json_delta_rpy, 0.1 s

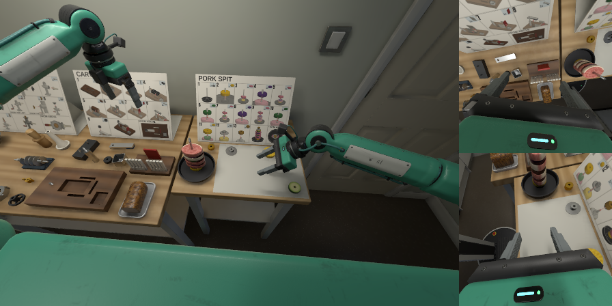R 487 -80 114, 0 71 -70, 100 1 0, 63. L 600 403 283, 0 0 -100, -33 -94 0, 110. Base. Head 5 52. Camera 131 7 622, 62 5 -79, 8 -100 0

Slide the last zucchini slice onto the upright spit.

{"right": {"position": {"x": -3.7, "y": -20.5, "z": -4.2}, "grip": 0.56}}
